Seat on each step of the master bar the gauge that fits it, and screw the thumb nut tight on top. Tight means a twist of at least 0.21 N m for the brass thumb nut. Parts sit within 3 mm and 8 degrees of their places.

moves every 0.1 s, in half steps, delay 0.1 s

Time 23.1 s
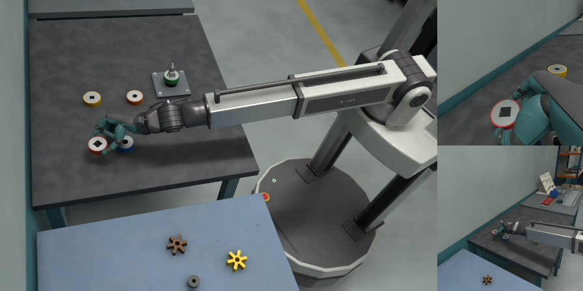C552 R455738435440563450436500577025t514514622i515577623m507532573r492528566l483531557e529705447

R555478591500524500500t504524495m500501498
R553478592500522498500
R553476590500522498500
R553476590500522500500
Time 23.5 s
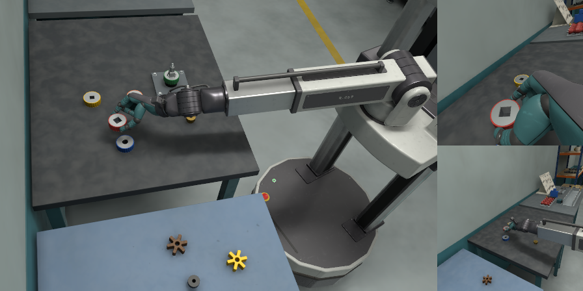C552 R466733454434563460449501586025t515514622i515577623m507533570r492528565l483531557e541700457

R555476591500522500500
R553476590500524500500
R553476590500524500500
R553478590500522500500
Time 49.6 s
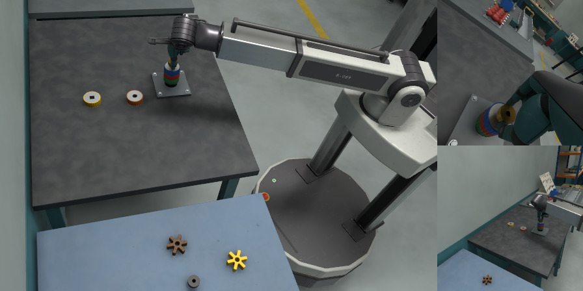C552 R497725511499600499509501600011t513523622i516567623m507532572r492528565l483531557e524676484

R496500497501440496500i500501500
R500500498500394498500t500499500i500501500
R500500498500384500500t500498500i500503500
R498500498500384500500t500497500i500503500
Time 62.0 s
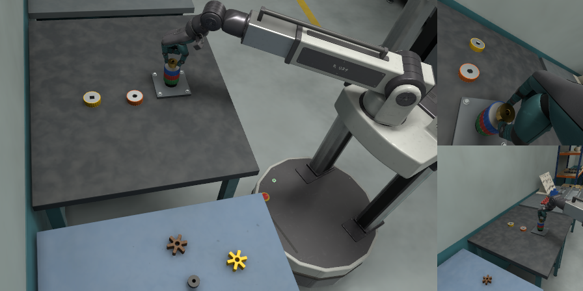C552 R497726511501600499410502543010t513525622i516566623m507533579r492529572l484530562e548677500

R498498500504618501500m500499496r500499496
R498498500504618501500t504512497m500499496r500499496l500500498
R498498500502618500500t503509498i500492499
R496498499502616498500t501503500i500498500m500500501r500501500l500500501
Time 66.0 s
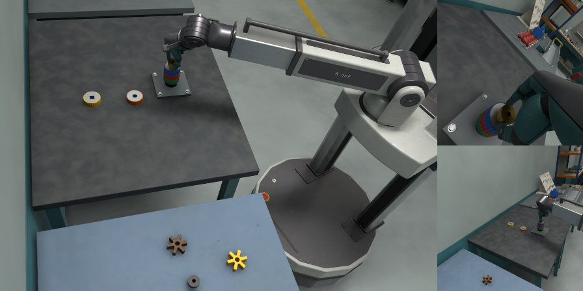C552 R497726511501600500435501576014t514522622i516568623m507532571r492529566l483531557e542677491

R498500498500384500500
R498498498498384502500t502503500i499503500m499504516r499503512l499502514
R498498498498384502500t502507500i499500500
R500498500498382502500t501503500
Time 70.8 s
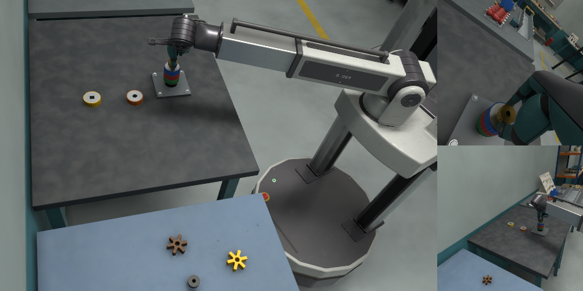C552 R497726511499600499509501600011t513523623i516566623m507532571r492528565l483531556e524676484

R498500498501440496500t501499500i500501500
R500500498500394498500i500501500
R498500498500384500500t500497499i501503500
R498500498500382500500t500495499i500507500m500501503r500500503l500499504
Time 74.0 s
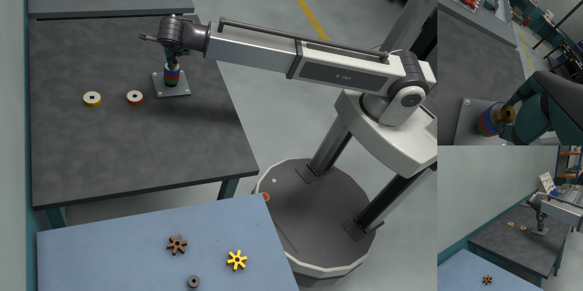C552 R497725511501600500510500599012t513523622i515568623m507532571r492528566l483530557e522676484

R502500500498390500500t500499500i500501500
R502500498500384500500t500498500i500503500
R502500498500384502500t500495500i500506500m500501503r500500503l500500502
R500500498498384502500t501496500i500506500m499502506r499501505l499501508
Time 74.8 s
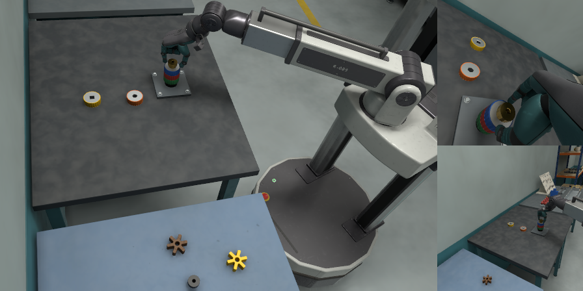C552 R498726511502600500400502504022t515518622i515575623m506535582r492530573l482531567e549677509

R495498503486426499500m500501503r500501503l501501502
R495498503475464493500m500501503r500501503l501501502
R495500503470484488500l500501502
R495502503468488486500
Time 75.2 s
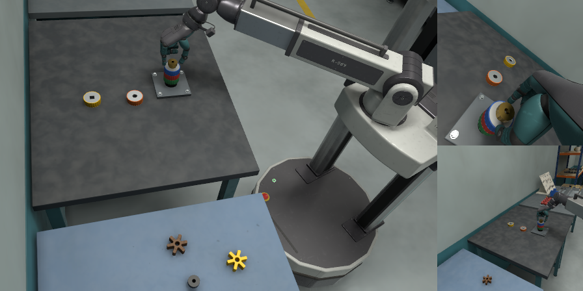C552 R497725511507599487405502468023t515518622i515576623m506536586r492531577l482532570e543677523

R495502503467488483500
R495502503467488483500
R495502503467490483500
R495502503468490486500
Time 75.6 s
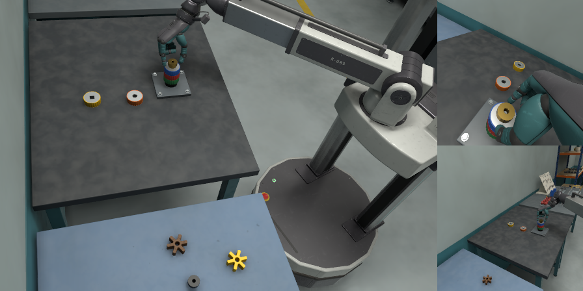C552 R497726511520592466409505460023t515518622i515576623m506536586r492531578l481533570e535680534

R495502503468488486500
R495502503468488486500
R494502501467488483500
R496504501469490484500
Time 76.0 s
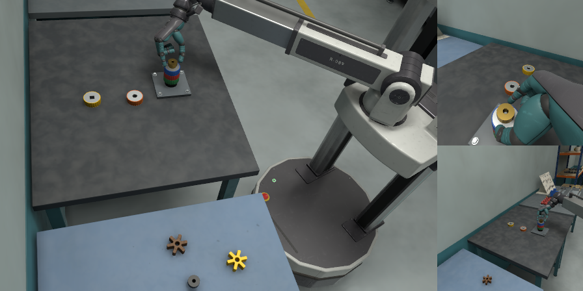C552 R497725511533579448413504451023t515518622i515576623m506536586r492531578l481533570e526686544

R495506503468490486500
R496504501468490486500
R496504499472490486500
R496504499478492487500
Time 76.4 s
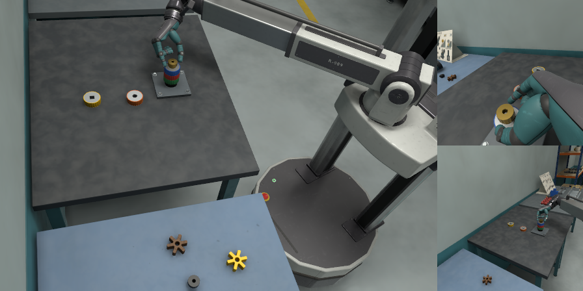C552 R496726512544562436417502444023t515518622i515576623m506536586r492531578l481533570e519695551

R496500499485496493500
R498500500495498497500
R500500498
hold
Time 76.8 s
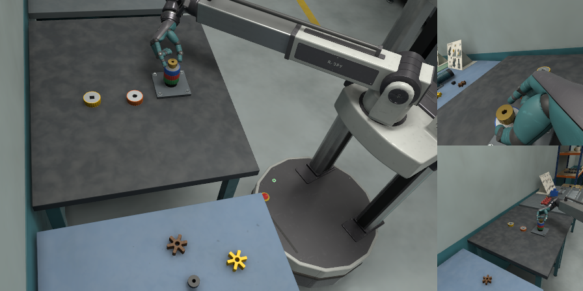C552 R496726512548557433418501442023t515518622i515576623m506536586r492531578l481533570e516698553

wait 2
R499502496500502500500t500504500i500496500
R501504494t500505499i500494500l501500500
R501504494500504500500t502518496i502481497m500499497r500499497l501499498
R499504496t500501500i500498500m500500501r499500500l501500501
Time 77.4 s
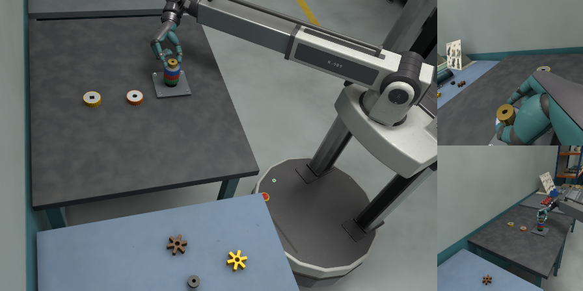C552 R496726511547557432417501444013t515524621i516568623m506536586r492531577l482532570e517698553

R498502498500504500500i500501500m500500501l500500501
R498500498500506500500t501514496i502486497m500500499r500500499l501500500
R500500498500512500500t503530489i504470490m500498496r500499496l502499496
R502500498500518500500t504538483i506463484m500498496
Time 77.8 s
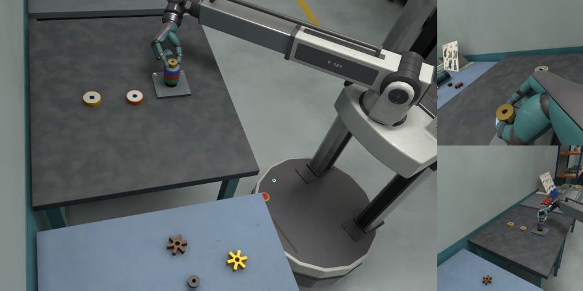C552 R496727511544557430415501448011t515524621i517565623m506535584r491531576l482532569e520699553

R502498500500526500500m500498496r500499496l502499496
R504498501500534500500i504463484m500498496r500499496l501499496
R504500501500538500500t505536483i506464484m500499496r500499496l501499496
R504500501500540500500m500499496r500499496l501500496
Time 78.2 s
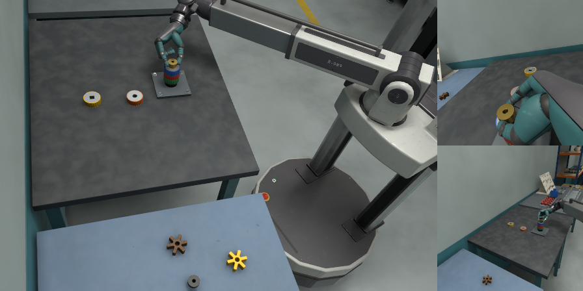C552 R497727511527556422405501468008t515525621i516565622m506533579r492529572l483530563e531699551

R504500501500540500500i506463484m501499496r500499496l501500497
R504500501502538500500m501499496r500499496l501500497
R504502499502538500500m500499496r500499496
R504502499500540500500m500499496r500500496l500501498
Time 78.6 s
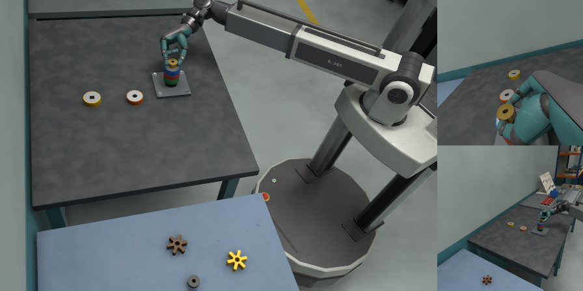C552 R497727511504557418400501495008t515525621i516565623m507532575r492528568l484530559e545698545

R504500499500540500500
R505500497500538500500m500500497r500500497l500501499
R505502497500538500500
R503502496500538500500
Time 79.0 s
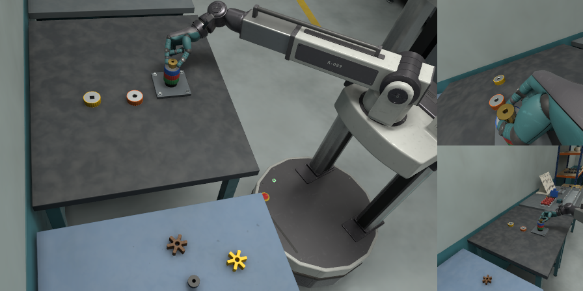C552 R497727512481556419403501523008t515526621i516565623m507532571r492528565l483531557e556698537

R503502496502538500500t506536483m500501499r500501498
R503500496502538500500
R503500496500536500500
R503500495500532500500
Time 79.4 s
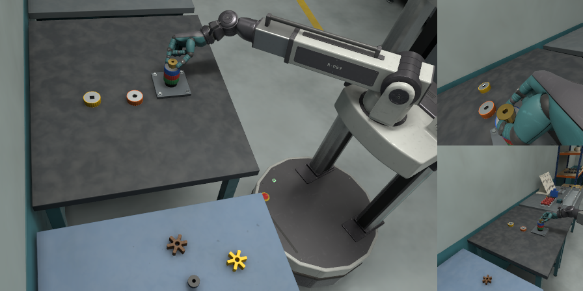C552 R497727512460556428413501548008t515525621i516565623m507532570r492529564l483531556e565698527

R503500495500532500500
R503502495500530500500
R503502495500530500500
R501500494500530498500
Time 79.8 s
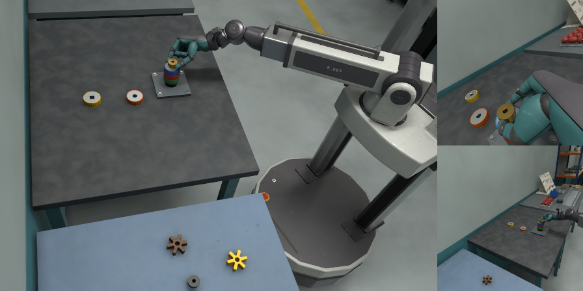C552 R498727512445556438425501567008t516526621i516565623m507532570r492529564l483531556e570698518

R501500494500530498500
R501502494502530500500
R503502495502532500500
R501502494500532498500
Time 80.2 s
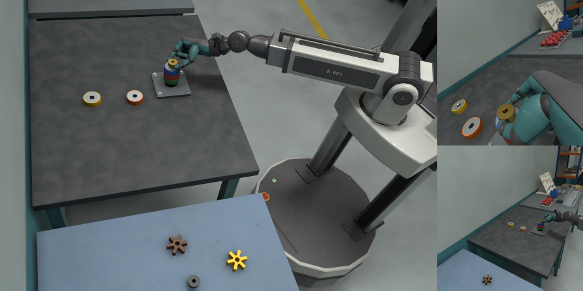C552 R498727512433556452442501581008t516526621i516566623m507532570r492529564l483531556e573698508

R501500494500530498500
R501500494500530500500
R501502494500532500500
R501500494500532500500
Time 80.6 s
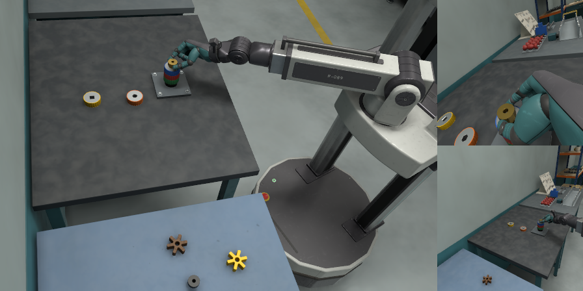C552 R498727511424556467460501592008t515526621i516566623m507532570r492529564l483531556e573698499

R501500494500532498500
R501500494500532498500
R501500494500532500500
R501500496500530500500
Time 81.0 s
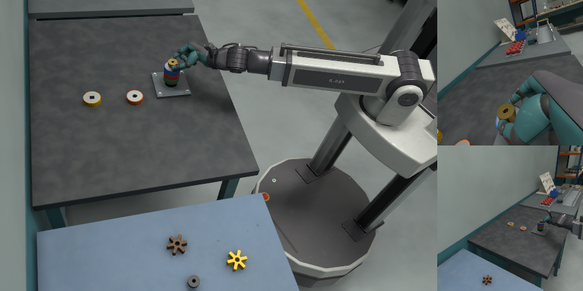C552 R498727511419556484481501598008t515526621i516566623m507532570r492529564l483531556e571698490

R501500496500524500500
R499500496500516498500
R500500498500512498500
R500500498500512500500
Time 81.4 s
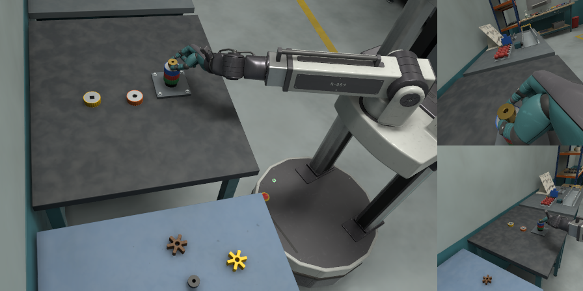C552 R498727511418557494494501600008t515526621i516566623m507532570r492529564l483531556e568698485

R500500498500512500500
R501500496500510500500
hold
hold
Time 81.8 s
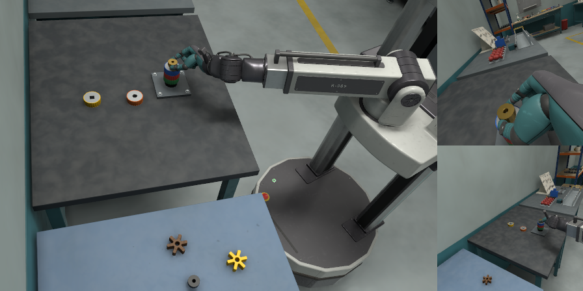C552 R498727511417556500501501600008t515526621i516566623m507532570r492529564l483531556e566698483

R500498498t505527490i504470490
R500496500500498498500t502510498i501490498
R500498500502488498500t500499500i500501500r500499500
R498498502503476496500r500499500
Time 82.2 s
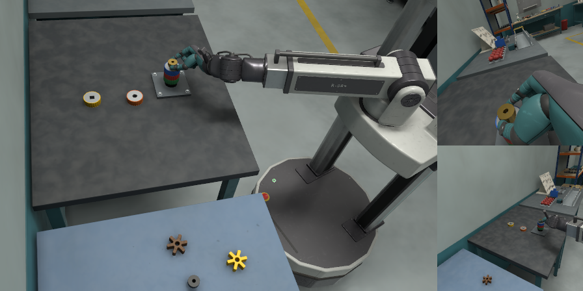C552 R498727511418557497497501600010t514525621i516568623m507532570r492529564l483531556e567698484

R497498504503468496500r500500499
R497500504503462496500t500500499i501500500r500501500
R499500504503460495500t500497500i500502500
R497500504505460495500t501492500i500507500m500500504r500500503l500499503
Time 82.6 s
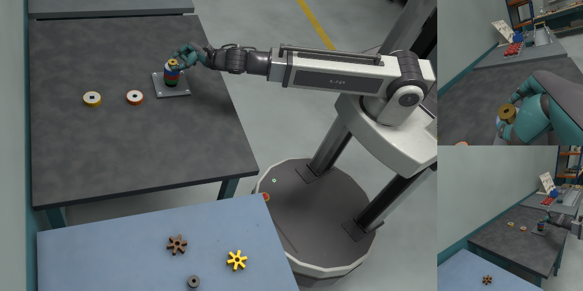C552 R498727511423560478472499596012t515524621i517570623m507533570r492529565l483531557e571697493

R497498504505460497500t500493501i499508500m500502509r500499505l499500505
R495500503503460496500t500497501i499505500m499502509r499501509l500501509
R495500505503460496500i499501500m499503509l500501508
R495500503503460496500m499502507l500500506
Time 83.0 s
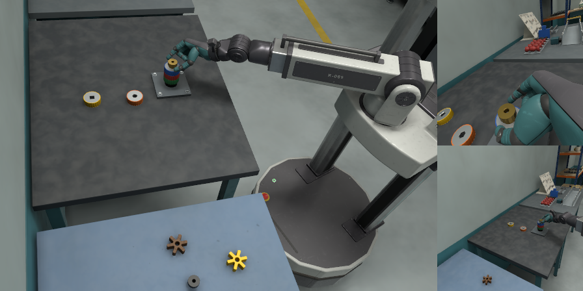C552 R498726511433562459447497584023t515518622i515577623m506535580r492529574l482531565e572696504

R495500503503460495500m500501506r500501503l500500504
R496500501503460495500m500501504r500501503
R494498501505458497500l500501502
R494498501505458497500l500501502
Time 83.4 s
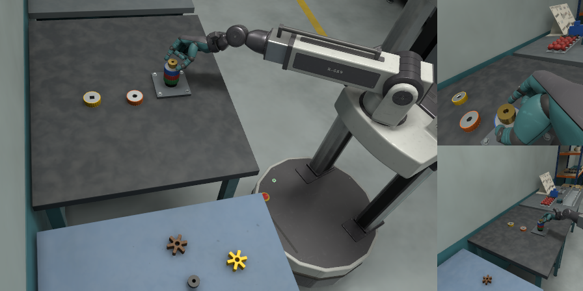C552 R498726511448565445425497566023t515518622i515577623m506536586r492531578l482531569e569695515

R494498501503458496500l500501502
R494500501503460496500
R494500501503460496500
R494500501503460495500
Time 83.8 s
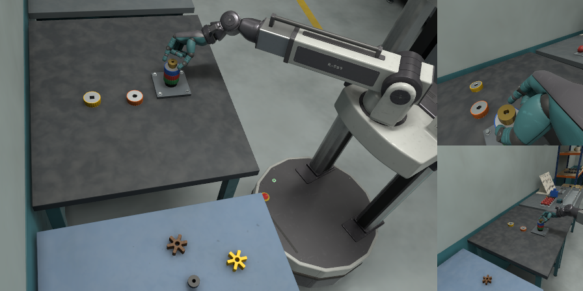C552 R497726512467568434409497542023t515518622i515576623m506536586r492531578l482532570e563693526

R494500499503460495500
R494500501503460495500
R494498501503464496500
R494498499503472496500
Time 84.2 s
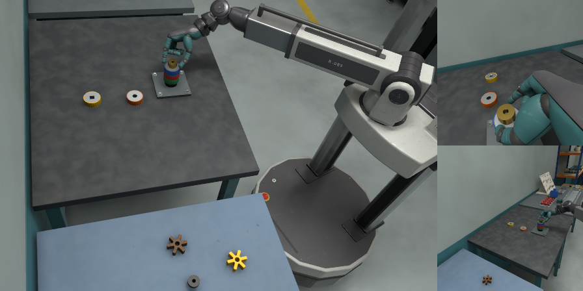C552 R497726512488570430401499516023t515518622i515576623m506536586r492531578l482532570e553692535

R496500497500484498500
hold
hold
hold
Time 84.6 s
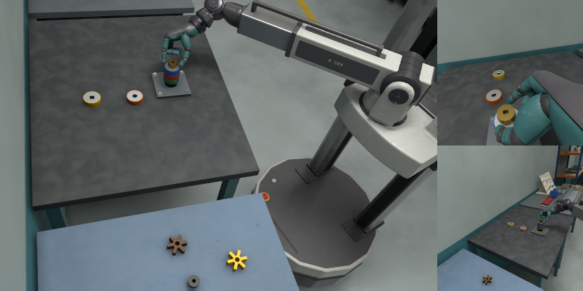C552 R497726512494571429400500509023t515518622i515576623m506536586r492531578l482532570e551692537

Rt501503500i500496500
R500502498500502498500t500504499i500495500
R500504498500504498500t502518496i502482497m500499497r500499497l501500498
R500502498500504500500t500501500i500497500m500500501r500500499l500500501
R498500498500504500500t499496501i499501500m500500501
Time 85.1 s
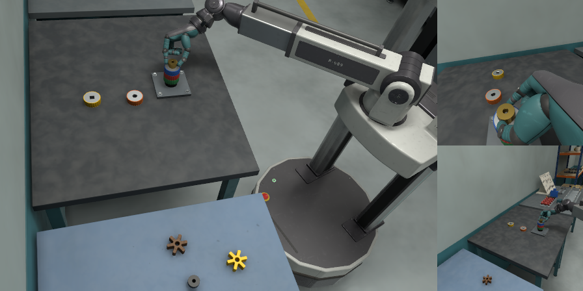C552 R497726512493571430401501511012t515525621i516568623m506536585r492531577l482532569e551692537

R498500498502506500500t501512497i501488498m500500499r500500499l501500500
R500502498502512500500t503529490i504471491m500498496r500499496l501500497
R500500498500518500500t505538483i507463485m500498496l502499496
R502500498500526500500m500498496r500499496l502499496
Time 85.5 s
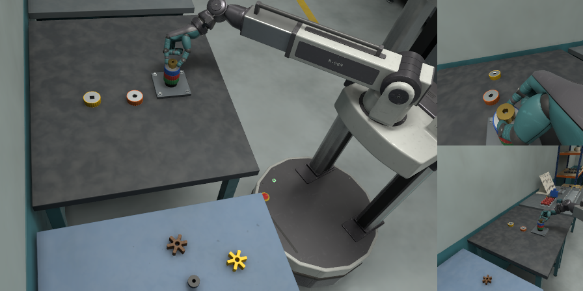C552 R497727512487571431402500519009t515525621i515566622m506535583r492530575l482531567e554692534

R503500496500534500500t505537483i507463484m500498496r500499496l502500496
R503500496500538500500m500499496r500499496l501499496
R503500496500538500500m500499496r500499496l501499496
R503500496502530500500m500499496r500499496l500499496
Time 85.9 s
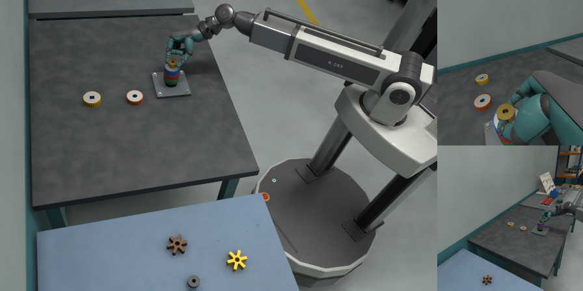C552 R498726512470571436410501543009t514526621i516566622m506533578r492529571l484530562e562692525

R501500496502520500500m500499496r500499496
R500500498500514500500m501499496r500499496l500501498
R500500498500512500500m501499496r500500496
R498500498502514500500
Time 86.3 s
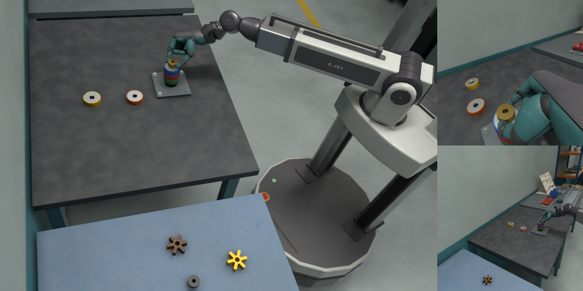C552 R498726512463571440415501553008t514526621i516566622m507532573r492528567l483530558e565692521

R500500498502516500500m500500497r500500497l500501499
R501502496500524500500
R501502496500532500500
R503502496502538500500
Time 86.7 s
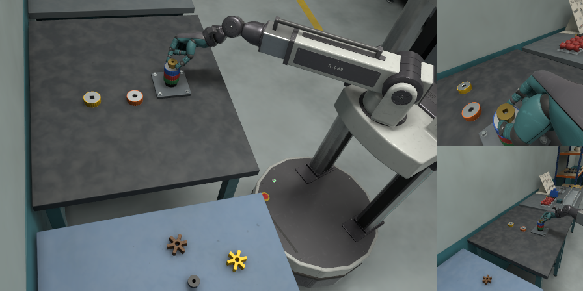C552 R498726512454571447425501566008t514526621i516566622m507532571r492528565l483531557e567692514

R501500496502538500500t506537482m500501499r500501498
R501500496502528500500
R498500498500518500500
R498500498500512500500
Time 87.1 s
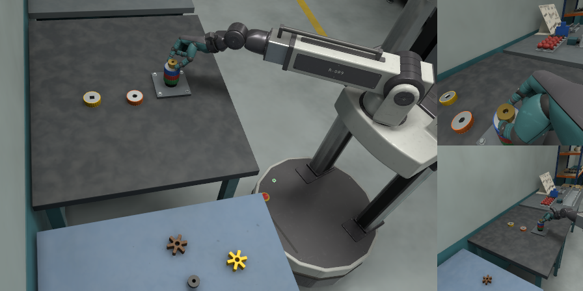C552 R498726511444571457440500580008t514526621i516566623m507533570r492529564l483531556e569692507

R498500500500512500500
R498502500502512500500
R500502500502510500500
R500502500500510500500t508537482
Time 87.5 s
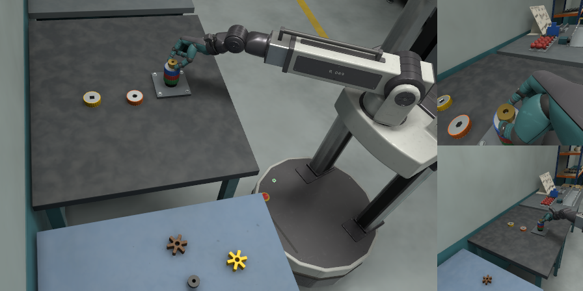C552 R498726511441571462446500584008t513526621i516566623m507533570r492529564l483531556e569692504

R498500500500512500500
R498500498502512500500
R496502497502512500500
R496502497500512500500
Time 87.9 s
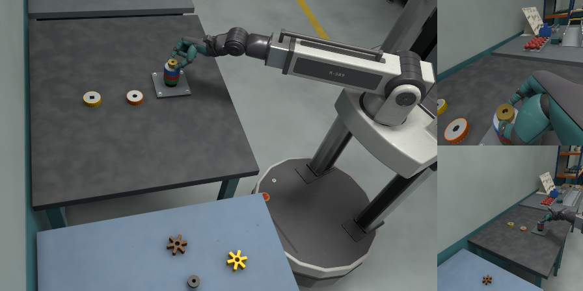C552 R498726511438571466452500588008t513526621i516566623m507533570r492529564l483531556e569692501

R498502498500512500500
R498502498500518500500t509536483
R498502498502526500500
R496502497502524500500
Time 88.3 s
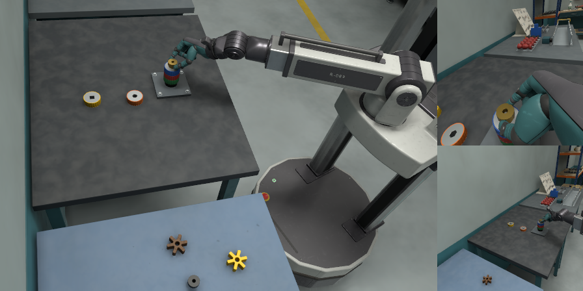C552 R499726511435571474463500593008t513526621i516566623m507533570r492529564l483531556e568692496

R498500500500496500500
hold
hold
hold
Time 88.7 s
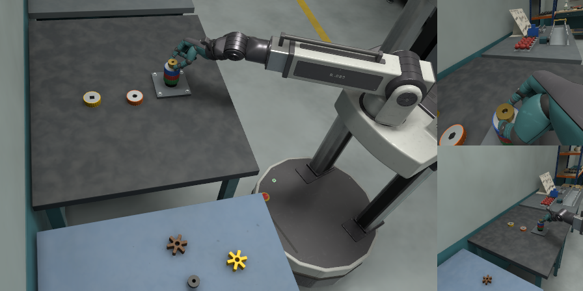C552 R499726511435571472461500592008t514526621i516566623m507533570r492529564l483531556e569692497

hold
R498502498500512500500t509536482
R499502496500522500500
R499500496500528500500
R497500495500530500500
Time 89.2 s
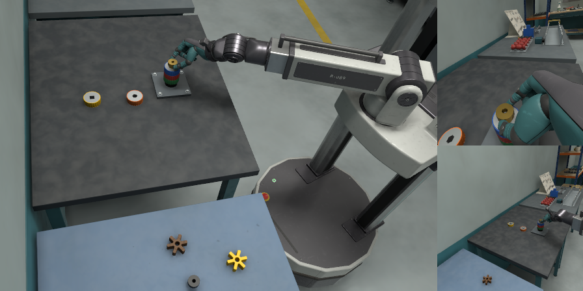C552 R499726511433571479470500595008t514527621i516566623m507533570r492529564l483531556e568692493

R497500495500532500500
R497500495500532498500
R497500495500532500500
R495500495502530500500t512536483
